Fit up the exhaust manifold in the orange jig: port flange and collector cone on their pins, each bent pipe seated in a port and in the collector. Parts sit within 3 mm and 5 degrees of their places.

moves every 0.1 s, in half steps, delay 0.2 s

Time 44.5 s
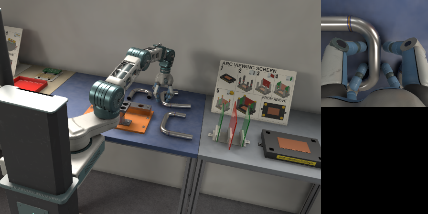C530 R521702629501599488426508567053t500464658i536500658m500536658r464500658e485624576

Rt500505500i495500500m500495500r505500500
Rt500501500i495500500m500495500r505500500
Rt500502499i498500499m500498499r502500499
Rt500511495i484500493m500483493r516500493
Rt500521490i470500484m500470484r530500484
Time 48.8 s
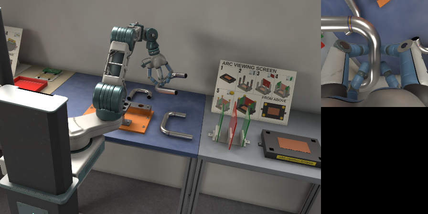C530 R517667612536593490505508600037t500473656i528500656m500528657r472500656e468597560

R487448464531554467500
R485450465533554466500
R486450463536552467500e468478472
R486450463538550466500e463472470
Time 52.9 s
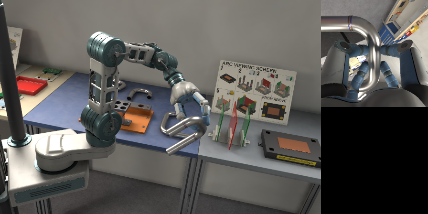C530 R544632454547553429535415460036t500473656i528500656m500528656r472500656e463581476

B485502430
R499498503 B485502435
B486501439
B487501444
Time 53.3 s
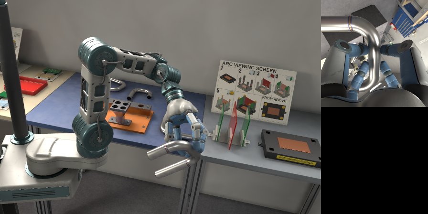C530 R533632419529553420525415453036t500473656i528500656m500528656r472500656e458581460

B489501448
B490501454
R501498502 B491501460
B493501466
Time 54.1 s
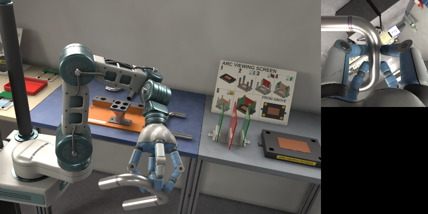C530 R508632382505553415511415448036t500473656i528500656m500528656r472500656e448581442

B497501500
B490501508
B481501517
B472500527
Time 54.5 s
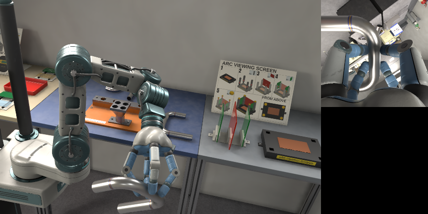C530 R505632380504553415510415448036t500473656i528500656m500528656r472500656e446581441

R499498503 B464499537
B456498543
B449498547
B443497550
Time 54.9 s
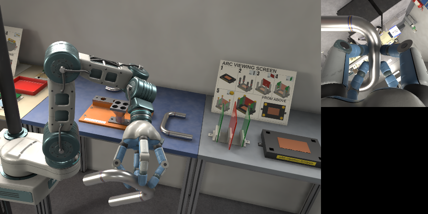C530 R498632388509553416513415448036t500473656i528500656m500528656r472500656e435581446

B439497554
R499498503 B436496556
R498498501 B433495557
B432495557
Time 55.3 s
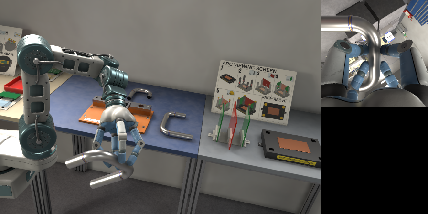C530 R481632407520553418520415451036t500473656i528500656m500528656r472500656e412581455

B433495554
B434496552
B437496548
B441496546
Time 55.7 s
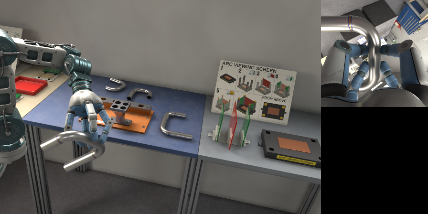C530 R458632427535553422528415455036t500473656i528500656m500528656r472500656e381581462

B446497541
B453497534
B460498529
Rt500521491m499463477r537500476 B468498523
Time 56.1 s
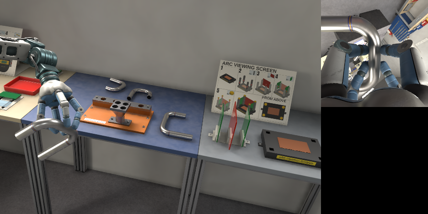C530 R435632440546553428535415460036t500473656i528500656m500528656r472500656e354581463

R502500499m499463477 B477498516
R503500497m499463477 B485499509
Rm499463477 B494499503
Rm499463477 B503499507
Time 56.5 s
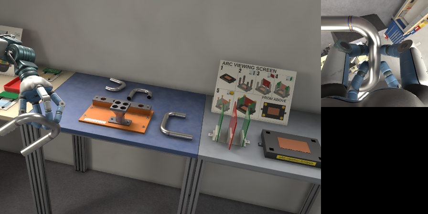C530 R421632445552553433538415463036t500473656i528500656m500528656r472500656e339581462

Rm499463477 B510499518
R501500506m499463477 B515499533
Rm499463477 B520500546
Rm499463477 B525500556
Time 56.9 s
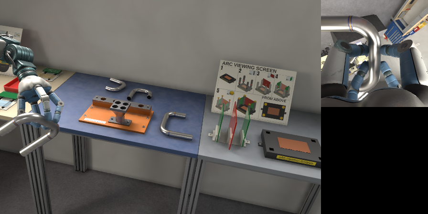C530 R422632447553553433539415463036t500473656i528500656m500528656r472500656e339581462

Rm499463477 B530501564
R501498502m499463477 B534502573
Rm499463477 B537502579
R497498503m499463477 B539503581
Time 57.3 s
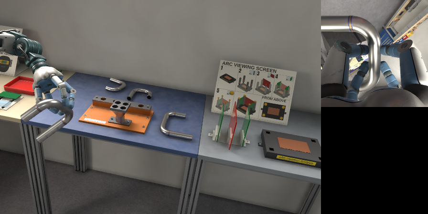C530 R428632472561553441543415469036t500473656i527500656m500528656r472500656e344581476

Rm499463477 B540503583
Rm499463477 B540503583
Rm499463477 B539503580
Rm498463477 B538503577
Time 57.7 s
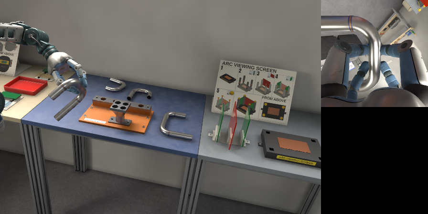C530 R431632515573553457549415480036t500473656i527500656m500528656r472500656e348581499

Rm498463477 B535503571
Rm498463477 B531503563
R499498498m498463477 B527503553
Rm498463477 B522502542
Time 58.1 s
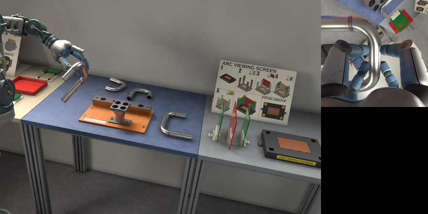C530 R424632555581553474553415492036t500473656i527500656m500528656r472500656e347581521

R501498497m498463477 B516502529
Rm498463477 B510502517
R500498496i465499479m498463477 B504501506
R501498497i465499479m498463477
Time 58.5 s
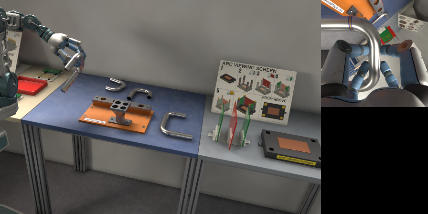C530 R416632579584553486553415499036t500473656i527500656m500528656r472500656e344581534

R501498497i465499479m498463477
Ri465499479m498463477r537499476
Ri465499479m498463477r537499476
Ri465499479m498463477r537499476
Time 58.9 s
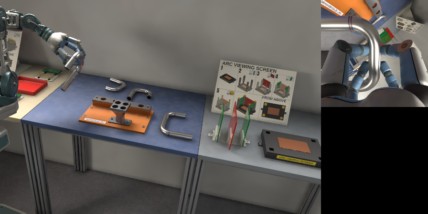C530 R415632580584553487553415499036t500473656i527500656m500528656r472500656e344581535

Ri465499479m498463477r537499476
Ri465499479m498463477r537499476
Ri465499479m498463477r537499476
Ri465499479m498463477r537499476
Ri465499479m498463477r537499476
R505500502501502497500i465499479m498463477r537499476 B500500500
R516500506506506493500i465499479m498463477r537499476e494502516
R539504514512514488500i465499479m498463477r537499476e492504536
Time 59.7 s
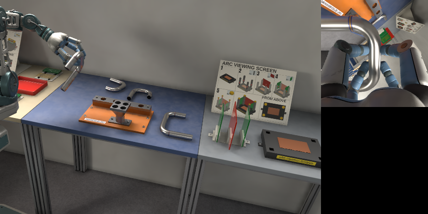C530 R415632580584553487553415499036t500473656i527500656m500528656r472500656e344581535

R565510524522522480500i465499479m498463477r537499476e499508566
R590516526527526471500i465499479m498463477r537499476
R605520520529526467500i465499479m498463477r537499476
R611524510531526467500i465499479m498463477r537499476
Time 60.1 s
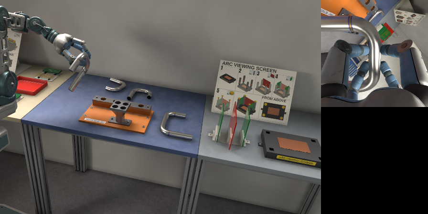C530 R423633583587547483545412486036t500473656i527500656m500528656r472500656e343582543

R612526501530524465500i465499479m498463477r537499476
R610532493530522463500m498463477r537499476
R611538484530520465500m498463477r537499476
R605542476527518466500m498463477r537499476
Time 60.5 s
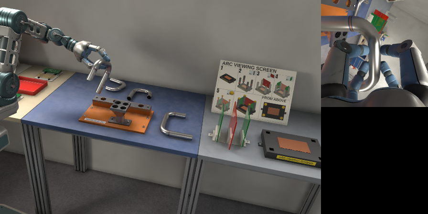C530 R446638586592530474518410460036t500473656i527500656m500528656r472500656e354589561

R593542468524514470500m498463477r537499476
R577540466521510473500m498463477r537499476
R563534466517508475500i466499480m498463477r537499476
R549528468513508481500i466499480m498463477r537499476
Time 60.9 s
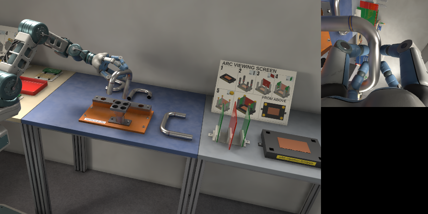C530 R468646582593515465491419442036t500473656i527500656m500528656r472500656e370603572

R534520474510504487500i466499480m498463477r537499476
R519510483505502491500m498463477r537499476e513518505
R508502492i466499480m498463477r537499476
Ri466499480m498463477r537499476
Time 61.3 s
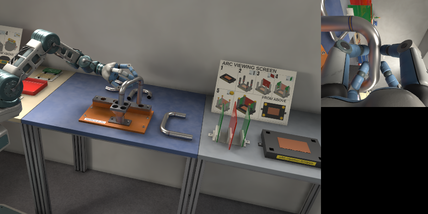C530 R480653575592506461477428434036t500473656i527500656m500528656r472500656e380613574

Ri466499480m498463477r537499476
R499498498502500499500i466499480m498463477r537499476
Ri466499480m498463477r537499476
Ri466499480m498463477r537499476
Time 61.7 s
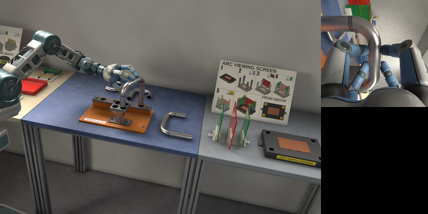C530 R481653574592505461475429434036t500473656i527500656m500528656r472500656e380614574

Ri466499480m498463477r537499476
R499500498i466499480m498463477r537499476
Ri466499480m498463477r537499476
R497502499499500498500i466499480m498463477r537499476
R497504497i466499480m498463477r537499476
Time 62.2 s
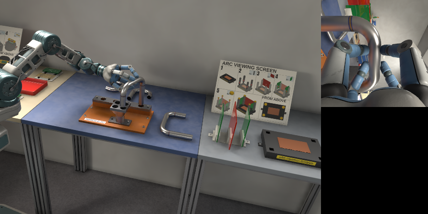C530 R480653574592505461475430433036t500473656i527500656m500528656r472500656e380614574

R497506497501500497500i466499480m498463477r537499476
R497506497i466499480m498463477r537499476e494508507
R497508499i466499480m498463477r537499476
R496506502i466499480m498463477r537499476
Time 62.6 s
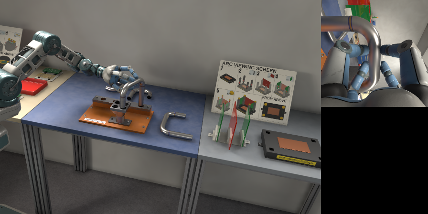C530 R480654574592504461474430433036t500473656i527500656m500528656r472500656e380615575

R499506498i466499480m498463477r537499476
R501506497i466499480m498463477r537499476
Ri466499480m498463477r537499477
Ri465499480m498463477r537499477
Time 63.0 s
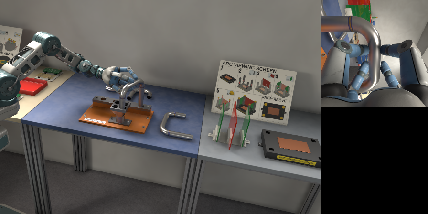C530 R480655574592503461474430434036t500473656i527500656m500528656r472500656e380616576

Ri465499480m498463477r537499477
Ri465499480m498463477r537499477
Ri465499480m498463477r537499477
Ri465499479m498463476r537499476
R499502498i465499479m498463476r537499476
R499498498i465499480m498463477r537499477
R501492497i465499480m498463477r537499477
R501486497i466499480m498463477r537499477
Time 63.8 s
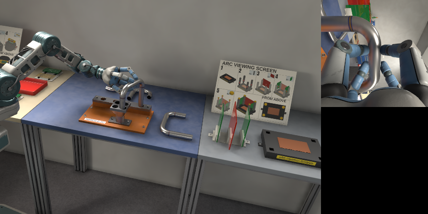C530 R480655574592503461474430434036t500473656i527500656m500528656r472500656e380616576

R499486498i466499479m498463477r537499476
R499492498i466499479m498463477r537499476
Ri466499479m498463477r537499476
R500496500i466499479m498463477r537499476
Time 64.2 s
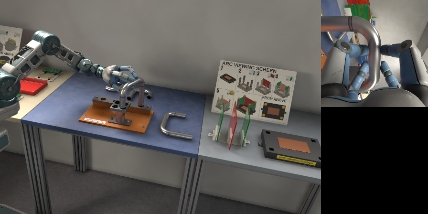C530 R480654573592504461474430433036t500473656i527500656m500528656r472500656e379614575

Ri466499479m498463477r537499476
Ri466499479m498463477r537499476
Ri466499479m498463477r537499476
Ri466499479m498463477r537499476
R500500500i466499479m498463477r537499476
R500502500498500501500i466499479m498463477r537499476
R503504501i466499479m498463477r537499476
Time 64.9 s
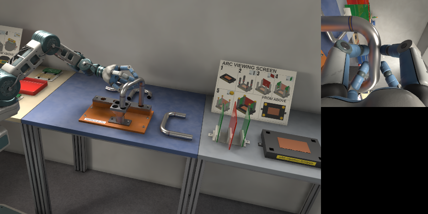C530 R480653573592503461474430433036t500473656i527500656m500528656r472500656e379614575

R503506501497500499500i466499479m498463477r537499476
R500510500i466499479m498463477r537499476
R500510500i466499479m498463477r537499476
R500508500i466499479m498463477r537499476
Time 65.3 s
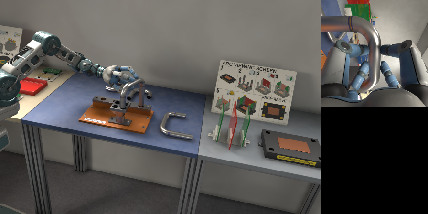C530 R480654574592503461474429434036t500473656i527500656m500528656r472500656e380615575

R500508500i466499480m497463477r537499477
Ri466499480m498463477r537499477
R500508500501500502500i465499480m498463477r537499477
Ri465499480m498463477r537499477
